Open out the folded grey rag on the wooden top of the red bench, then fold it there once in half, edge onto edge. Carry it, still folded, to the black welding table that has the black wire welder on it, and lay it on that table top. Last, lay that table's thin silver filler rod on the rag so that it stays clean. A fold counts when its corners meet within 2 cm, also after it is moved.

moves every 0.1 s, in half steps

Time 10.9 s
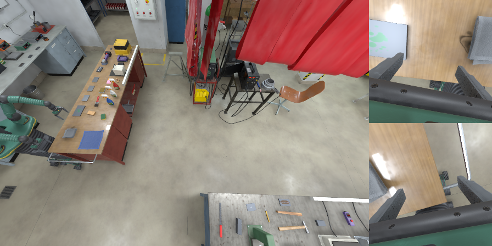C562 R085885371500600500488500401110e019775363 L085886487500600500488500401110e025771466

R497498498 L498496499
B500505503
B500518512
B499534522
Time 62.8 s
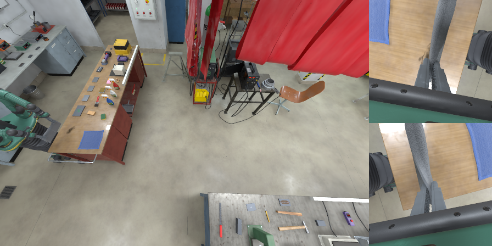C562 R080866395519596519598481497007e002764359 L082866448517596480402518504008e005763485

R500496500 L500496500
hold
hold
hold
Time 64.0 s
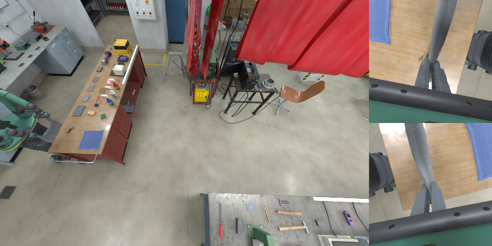C562 R080866395519596519598481497007e002764359 L082866448517596480402518503008e005763485

hold
hold
hold
hold
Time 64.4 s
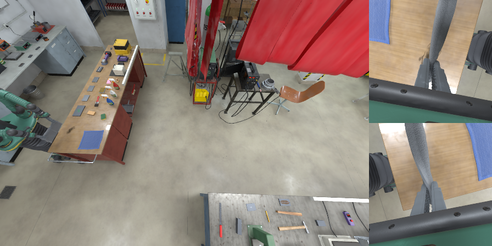C562 R080866395519596519598481497007e002764359 L082866448517596480402518503008e005763485

hold
hold
hold
hold
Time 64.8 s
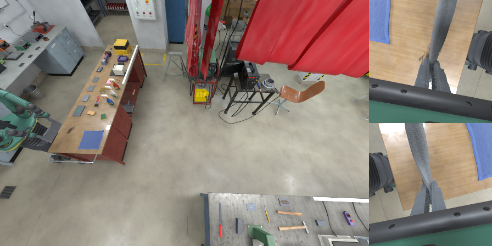C562 R080866395519596519598481497007e002764359 L082866448517596480402518503008e005763485

hold
hold
hold
hold
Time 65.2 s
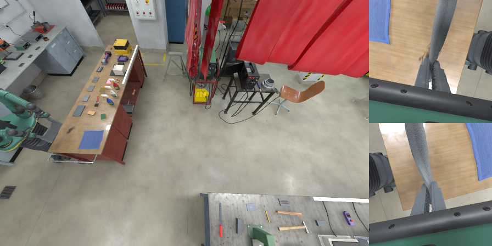C562 R080866395519596519598481497007e002764359 L082866448517596480402518503008e005763485

R497496501
Re497506498 L497496501e494506494
Le491510492
Re492514502 Le490514493
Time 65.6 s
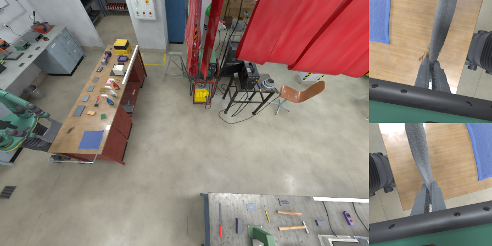C562 R080866395519596519598481497007e001765359 L082866448518596480402519503008e004764484

R498494499e489516505 L499494502e489516495
Re488520507 Le487522494
Re486524507 Le486526493
R497496501e485528509 Le484530492
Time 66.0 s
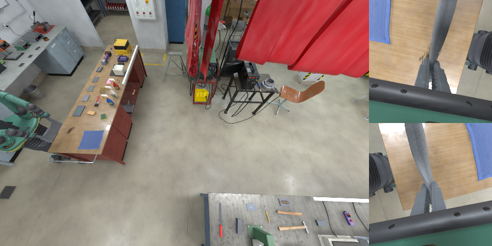C562 R081866395519596519598481497007e000769361 L082865449518596480402519503008e001768482

Re483530511 Le485532490
Re484534513 Le485536490
Re486536514 Le483538489
Re486538514 Le485540490
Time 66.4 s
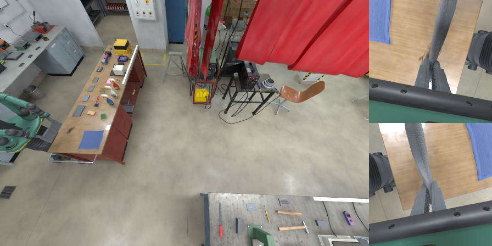C562 R080866395519596519598481497007e000776364 L082865449518596480402519503008e000775480

Re486538514 Le487540491
Re488538514 Le488540492
Re488538514 Le490540493
Re491538513 Le490540493
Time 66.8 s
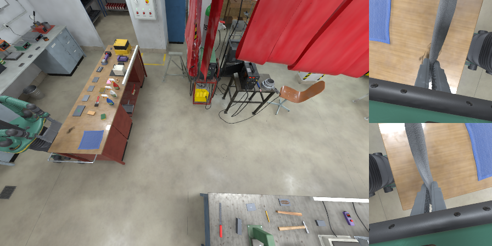C562 R081866395519596519598481497007e000784368 L082865449518596480402519503008e000784478

Re492540512 Le492540494
Re492540512 Le493542496
Re493542510 Le495542497
R497498501e496542507 Le497542498
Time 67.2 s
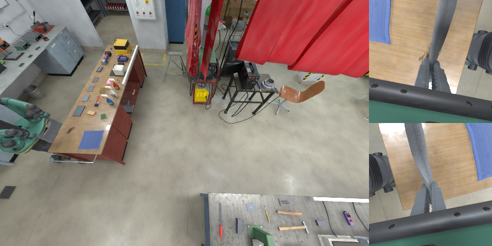C562 R081866395519596519598481497007e000792371 L082865449518596480402519503008e000792476

Re498538503 L498498499e498538499
Re499532502 Le500532500
R497498501e500524500 Le500524500
Re499520497 L497500501e499520502
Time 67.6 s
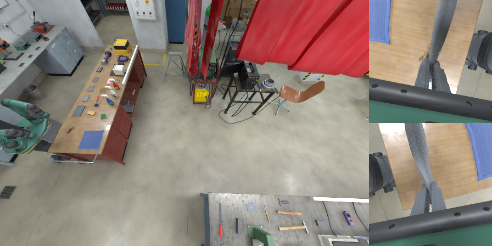C562 R081866395519596519598481497007e000799372 L082865448518596480402519503008e000799476

Le501516503
R496500499
hold
hold
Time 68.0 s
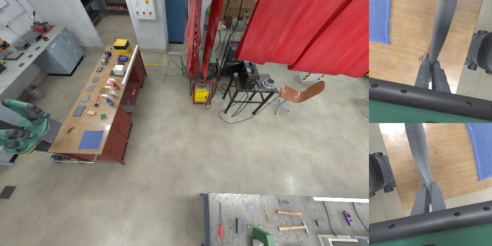C562 R080866395519596519598481497007e000801372 L082866448517596480402518503008e000801476

hold
hold
hold
B500495500
B500488500
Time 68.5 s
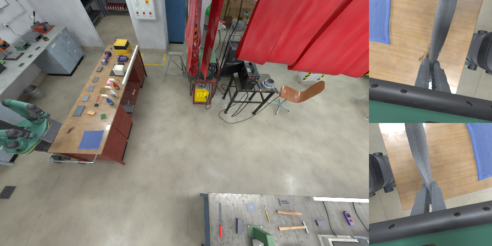C562 R080866395519596519598481497007e000801371 L082866448517596479402518503008e000801476

B500481500
L498496489501500498500 B500474500
R498498489 B500467500
B501461501
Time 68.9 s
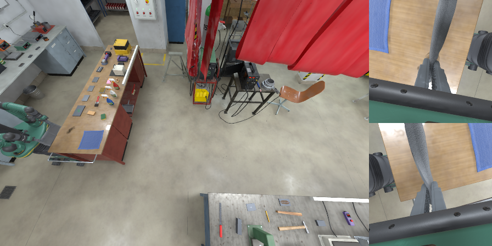C562 R080866382519596519598481497007e000801360 L082866435518596479402519503008e000801464

B501456501
B500450500
B500445500
B500441500
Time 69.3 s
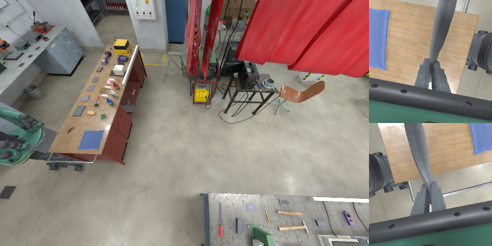C562 R080866359519596519598481497007e000801338 L082866413518596479402519503008e000801443

B501437500
B501434500
B500432501
B500430501
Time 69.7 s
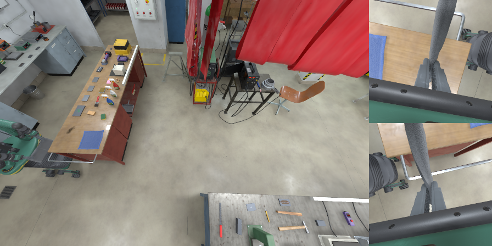C562 R080866330519596519598482497007e000801310 L081866383518596480402519503008e000801414

B501429500
B501428500
B500429501
B500430501
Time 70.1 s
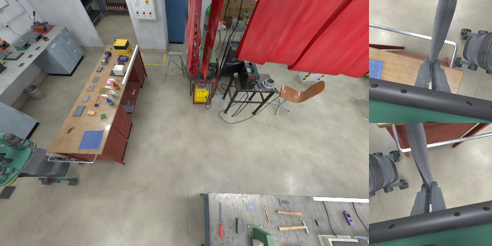C562 R079866298519596519598481498007e000801278 L081866352518596480402519503008e000801383

B501432500
B501435500
B500439500
B500442500
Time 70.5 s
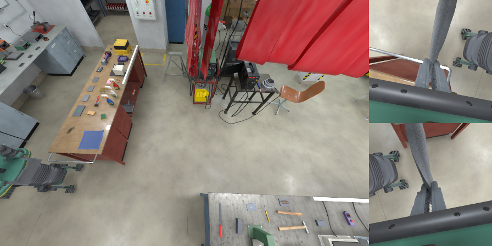C562 R079866270519596519598481498007e000801250 L080866323518596480402519503008e000801354

B500446500
B501452501
B501458501
B500464500
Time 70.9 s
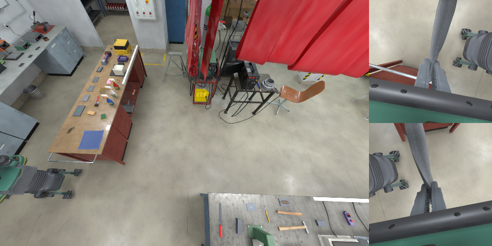C562 R078866249519596519598481498007e000801228 L080866303518596480402519503008e000801332

B500470500
B500476500
B500483500
B500491500
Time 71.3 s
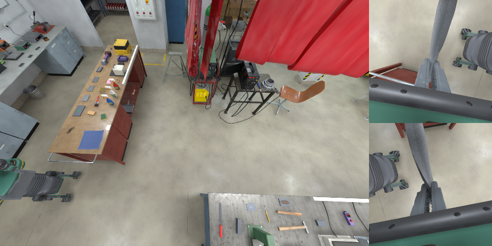C562 R078866241519596519598481498007e000801217 L080866294518596480402519503008e000801322

B501496500
B506495500
B513490500
B521483500
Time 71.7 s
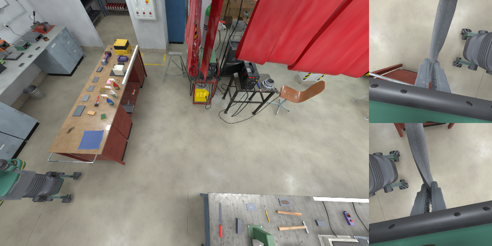C562 R081865239519596519598481498007e000801214 L083866292518596479402519503008e000801319

B529477500
B536471500
B541467500
B545464500
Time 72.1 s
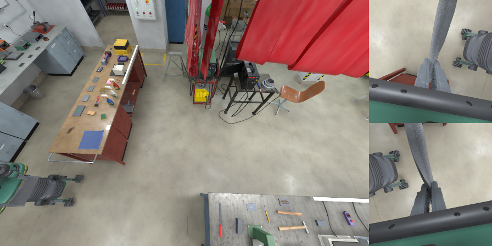C562 R098866224519596519598481498007e005801201 L099866277518596480402519503008e008801306

B549462500
B552459500
B553458500
B552458500
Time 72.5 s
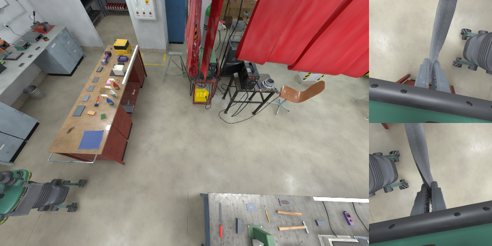C562 R120866206519596519598481498007e027801184 L122866259518596480402519503008e030801288

B551460500
B549461500
B545464500
B540468500
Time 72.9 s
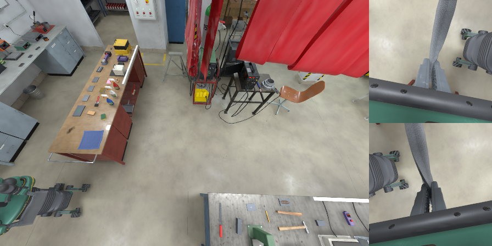C562 R141866188518596519598482498007e048801166 L143866241518596480402519503008e050801270

B534473499
B527478499
B520484500
B513490500
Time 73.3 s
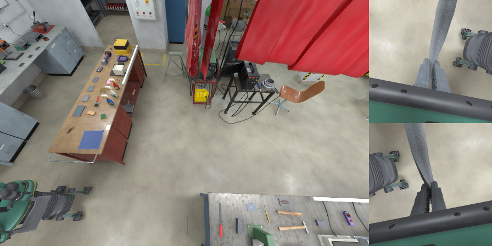C562 R151866179518596519598482498007e060801156 L153866232518596480402519503008e063801260

hold
B503499500
B506500501
B512500501
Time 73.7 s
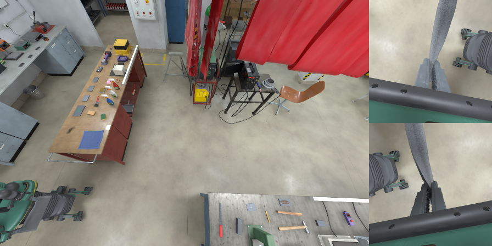C562 R153865179519596519598481498007e063801155 L155865233518596480402519503008e065801259

B517500501
B521499501
B526499501
B531500501
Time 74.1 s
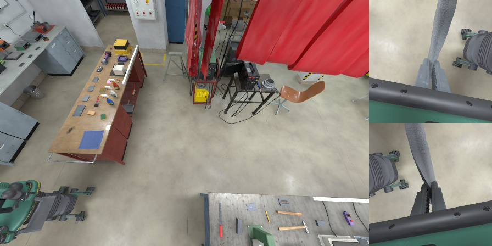C562 R164866179519596519598481498007e072801154 L165865232518596480402519503008e075801259

B535500502
B539500502
B543499502
B547499502
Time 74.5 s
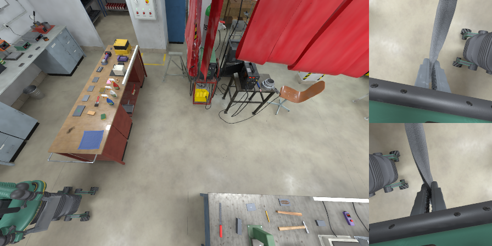C562 R182866179519596519598481499007e090801154 L183866232518596480402519502008e091801259

B551500502
B554500503
B557499503
B560499503
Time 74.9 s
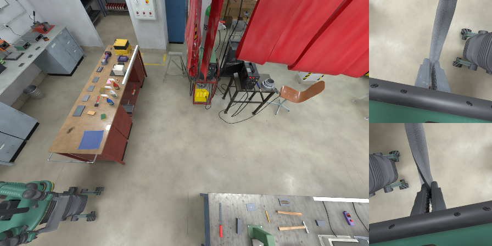C562 R207866179518596519598481499007e114801154 L207866233518596480402519501008e114801258

B563499503
B566499503
B568499503
B569500503
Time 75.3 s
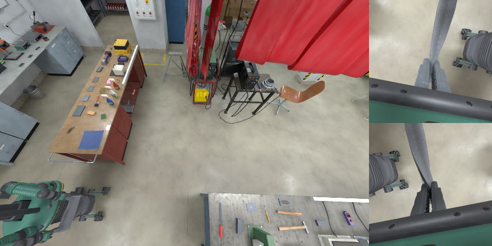C562 R236866180518596520598481500007e143801154 L236866233519596480402519500008e142801258

B571500503
B573499504
B573499504
B574499503
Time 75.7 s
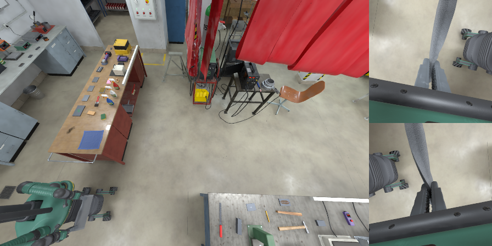C562 R269866181518596520598481501007e175801154 L268866235519596480402519499008e174801258

B574499503
B574499504
B574499504
B573499503
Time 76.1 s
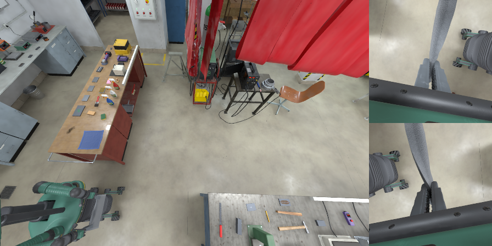C562 R302866183518596520598481502007e208801154 L300866236519596481402519498008e206801259

B572500503
B571500503
B570499503
B567499503
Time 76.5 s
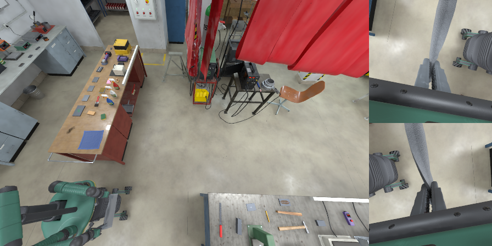C562 R333866185518596520598481503007e240801155 L331866238519596481402519497008e237801259

B565499503
B563499503
B560499503
B557500503
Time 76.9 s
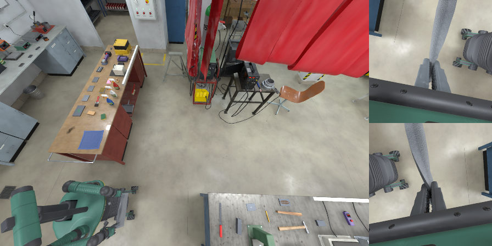C562 R361866186517596520598481504007e268801156 L358866239519596481402519496008e264801260

B554500503
B550500502
B546499502
B542499502
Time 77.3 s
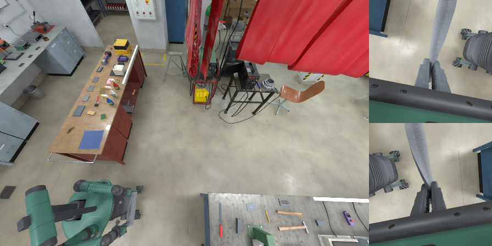C562 R382866188517596520598481505007e291801157 L380866241519596481402519496008e286801261

B538499502
B534500502
B530500502
B526500501
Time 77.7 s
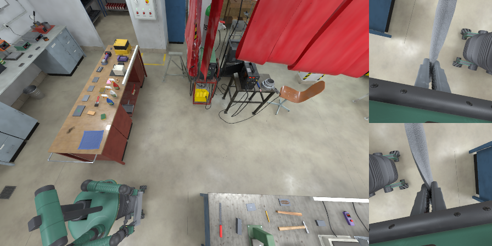C562 R397866189517596520598482506007e307801158 L394866242519596481402519495008e301801262

B521500501
B516500501
B511500500
B506500500
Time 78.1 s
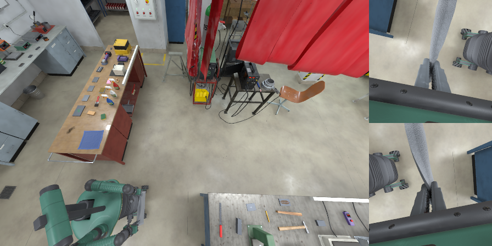C562 R403866190517596521598482506007e314801159 L400866243519596481402519495008e308801263

hold
B502500501
B506501501
B509503502
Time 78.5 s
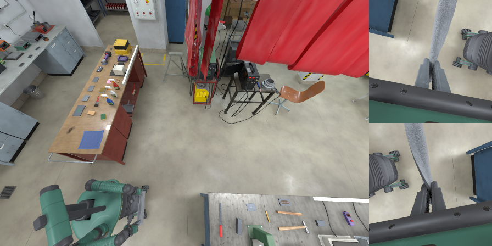C562 R404866190517596521598481506007e316801159 L401865244520596481402519495008e310801263

B512504503
B516505503
B520505504
B522506505
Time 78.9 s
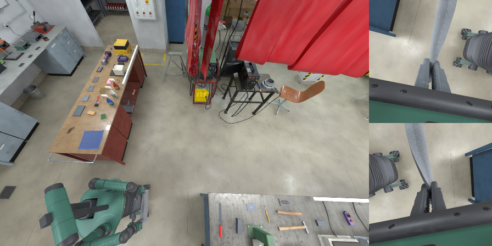C562 R412866195517596521598481507007e323801162 L409866248520596482402519494008e316801266

B525507506
B529509507
B532510507
B535510508
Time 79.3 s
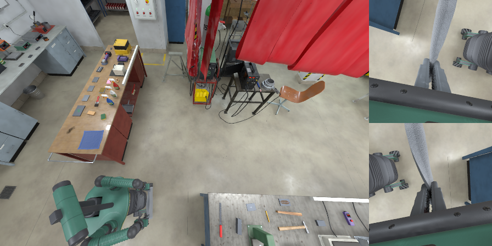C562 R425866202516596521598481509007e336801167 L421866255520596482402519492008e327801271

B538511508
B541512509
B543513510
B545513511
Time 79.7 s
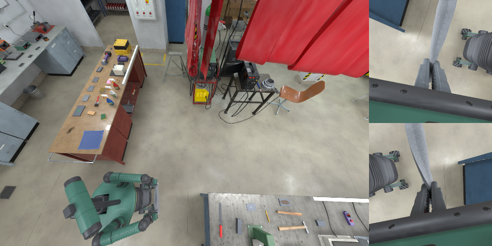C562 R443866212516596522598481512007e355801175 L437866265521596483402519489008e343801278

B548514511
B551515511
B554516512
B556517513
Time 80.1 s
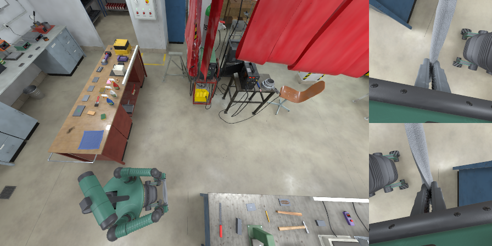C562 R466866226515596522597481515007e378801185 L458866279521596483403519485008e362801288

B557517513
B559518513
B561518514
B563519514
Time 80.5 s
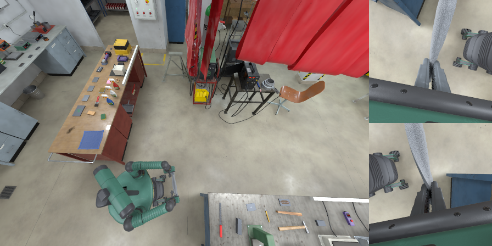C562 R491866243514596523596481519007e404801198 L480866296522596484404519481008e384801301

B565520514
B567520515
B568520515
B568521516
